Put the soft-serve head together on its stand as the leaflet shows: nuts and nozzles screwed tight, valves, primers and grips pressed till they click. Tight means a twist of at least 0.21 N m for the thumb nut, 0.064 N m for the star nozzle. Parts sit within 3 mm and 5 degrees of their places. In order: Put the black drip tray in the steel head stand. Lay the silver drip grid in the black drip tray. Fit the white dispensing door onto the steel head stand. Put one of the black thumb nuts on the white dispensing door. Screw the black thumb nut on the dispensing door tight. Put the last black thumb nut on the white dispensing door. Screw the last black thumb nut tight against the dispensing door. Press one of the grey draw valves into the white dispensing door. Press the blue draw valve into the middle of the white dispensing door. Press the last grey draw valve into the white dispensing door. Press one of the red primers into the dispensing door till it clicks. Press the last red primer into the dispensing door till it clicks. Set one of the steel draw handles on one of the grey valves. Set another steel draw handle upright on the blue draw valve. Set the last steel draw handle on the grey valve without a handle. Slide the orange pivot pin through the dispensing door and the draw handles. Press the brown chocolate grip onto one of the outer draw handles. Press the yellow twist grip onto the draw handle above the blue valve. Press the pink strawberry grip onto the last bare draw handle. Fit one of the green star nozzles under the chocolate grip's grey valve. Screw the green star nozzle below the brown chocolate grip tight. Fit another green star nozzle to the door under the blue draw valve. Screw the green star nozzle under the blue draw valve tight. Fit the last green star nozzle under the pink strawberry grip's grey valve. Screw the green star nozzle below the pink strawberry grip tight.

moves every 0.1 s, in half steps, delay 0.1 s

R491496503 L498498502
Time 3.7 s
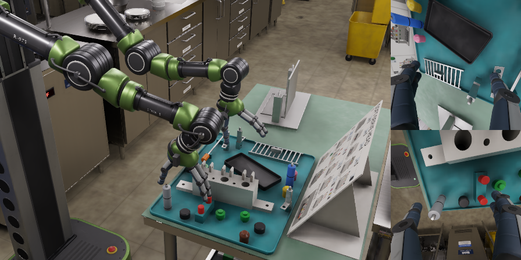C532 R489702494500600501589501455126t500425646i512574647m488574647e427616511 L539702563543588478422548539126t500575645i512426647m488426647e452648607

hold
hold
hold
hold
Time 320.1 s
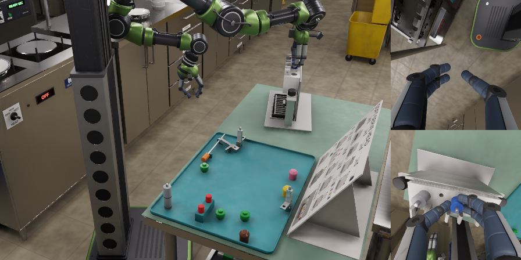C532 R597670649495600497510498400014t500483645i512511646m488516646e522611600 L495721683520598501402520496020t500519645i512482647m488482647e418641681

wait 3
Rt500513495i500491496m500488496
Rt500504499i500497499m500496499
Rt500499500i500501500m500501500
Rt500498500i500502500m500502500
Rt500497500i500504500m500503500
Rt500497500i500504500m500503500
Rm500503500
Rt500499500i500506500m500502500
Rt500499500i500506501
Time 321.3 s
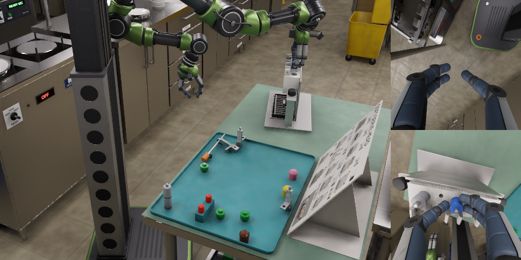C532 R597670649495600497510498400022t500479645i512515646m488520646e522612600 L496721683520598501402520496020t500519645i512482647m488482647e418641681

R496498499
Ri500504501
R496494497t500499500m500501500
R497488495
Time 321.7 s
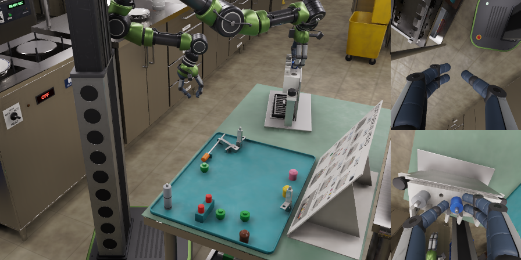C532 R597670649495600497510498400026t500478645i512521646m488521646e522612600 L495721683520598501402520496020t500519645i512482647m488482647e418641681

R497480495
R497470495
R493462493
R488460486
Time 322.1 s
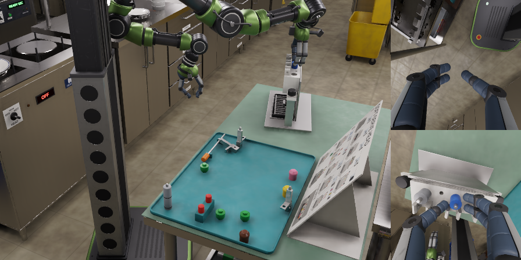C532 R597667648495600497510498400028t500477645i512522647m488522646e521612600 L495721683520598501402520496020t500519645i512482647m488482647e418641681

R482466474500504500500
R476476463500508500500
R475486457500512500500
R474494455500514500500
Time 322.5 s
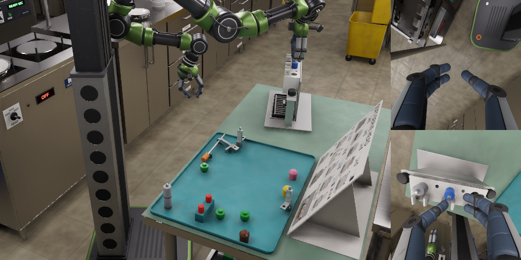C532 R594662644495600498507498400028t500477645i512522647m488522646e519616597 L495721683520598501402520496020t500519645i512482647m488482647e418641681

R472496452500516500500
R471498446500516500500
R469500437500520500500
R464502427500524500500
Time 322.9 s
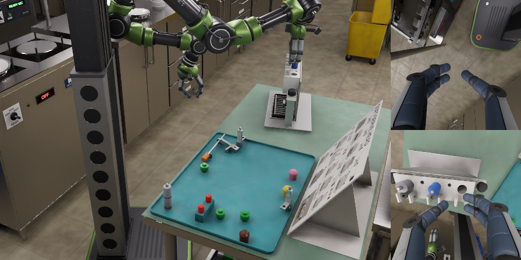C532 R590661636495600498498498400028t500477645i512522647m488522646e513623593 L495721683520598501402520496020t500519645i512482647m488482647e418641681

R458506407498530500500
R450510392498536500500
R447512377498542500500
R446512370500544500500
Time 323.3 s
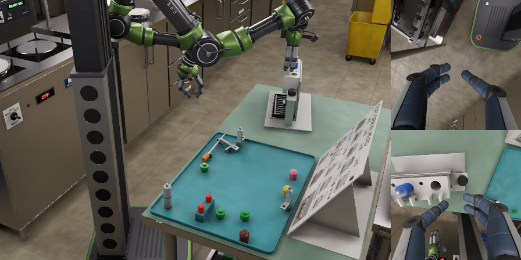C532 R583662620495600499479498402028t500477645i512522647m488522646e504632585 L495721683520598501402520496020t500519645i512482647m488482647e418641681

R445512366498546500500
R444512368498544500500
R442512372498544500500
R439512375498542500500
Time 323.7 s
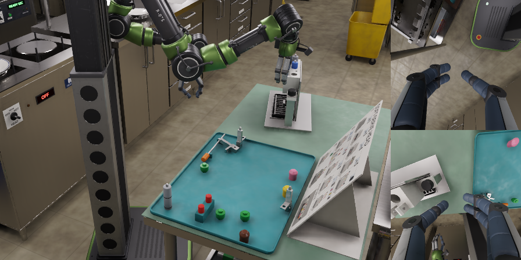C532 R574664597496600500454498411028t500477645i512522647m488522646e491640576 L495721683520598501402520496020t500519645i512482647m488482647e418641681

R437512377498540500500
R432512378498538500500
R430512380498538500500
R426512381498536502500
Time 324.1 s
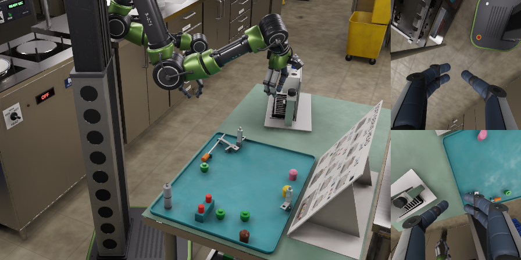C532 R564667576497600501434498424028t500477645i512522647m488522646e477644570 L495721683520598501402520496020t500519645i512482647m488482647e418641681

R424512383498536502500
R419510386496534501500
R414510391496534499500
R407510394496532499500
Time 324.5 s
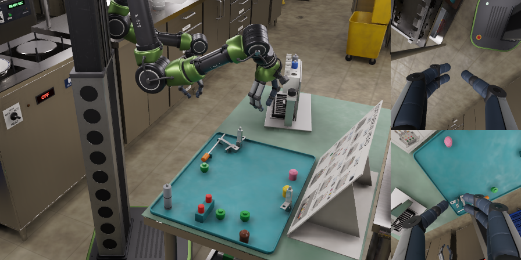C532 R551669556496600501420498440028t500477645i512522647m488522646e465647568 L495721683520598501402520496020t500519645i512482647m488482647e419641681

R405514398498532502500
R405514398498530502500
R404516400498530502500
R402518403498530502500
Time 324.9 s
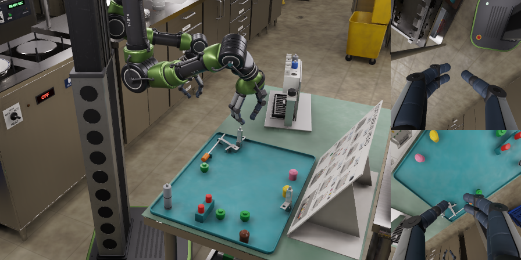C532 R536671538497600501410497456028t500477645i512522647m488522646e455648571 L495721683520598501402520496020t500519645i512482647m488482647e419641681

R395520408498530502500
R390522411498530502500
R385524414496530501500
R385526418496530501500
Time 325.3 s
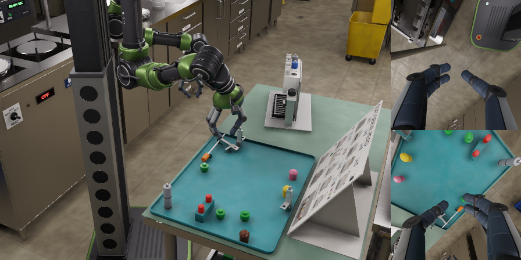C532 R518675522497600501404497473028t500477645i512522647m488522646e449648576 L495721683520598501402520496020t500519645i512482647m488482647e419641681

R386528421498530502500
R386532425498532502500
R386538425498532502500
R387546427498530502500
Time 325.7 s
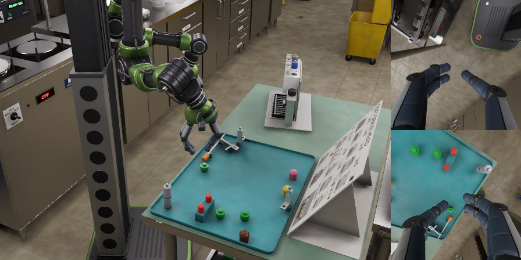C532 R499679508497600501400497492028t500477645i512522647m488522646e448647581 L495721683520598501402520496020t500519645i512482647m488482647e419641681

R398556433497528504500
R413564444497524504500
R438566458497516504500
R462560473498508502500
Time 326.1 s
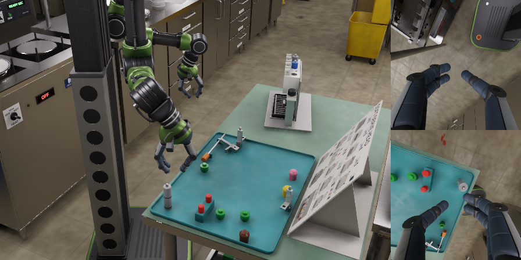C532 R482689497497600501400497508028t500477645i512522647m488522646e451647582 L495721683520598501402520496020t500519645i512482647m488482647e419641681

R482540485
R493520493
hold
hold
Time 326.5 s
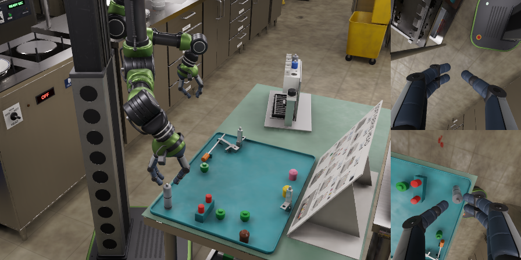C532 R479696494496600500401496510028t500477645i512522647m488522646e452647581 L495721683520598501402520496020t500519645i512482647m488482647e419641681

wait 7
R501500504
hold
hold
hold
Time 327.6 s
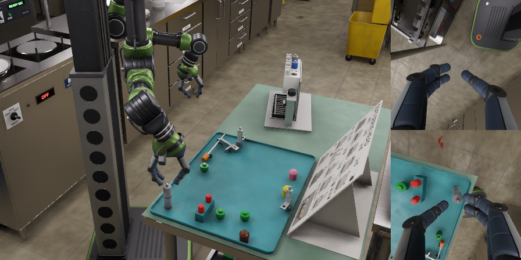C532 R479696495496600500401496510028t500477645i512522647m488522646e452647581 L495721683520598501402520496020t500519645i512482647m488482647e419641681

R500502502t500498500i500502500m500501500
R498510502t500495500i500505500m500505500
R497520504
R497528504500502500500
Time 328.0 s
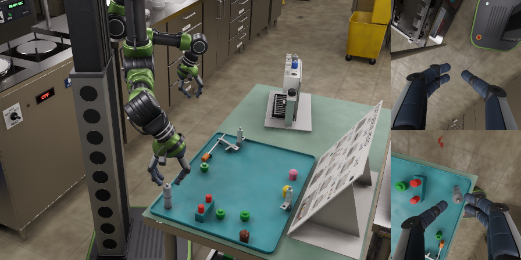C532 R479697495496600500401496510033t500474645i512524647m488524646e452647581 L495721683520598501402520496020t500519645i512482647m488482647e419641681

R497534504
R497530504
R500524502
R500514502
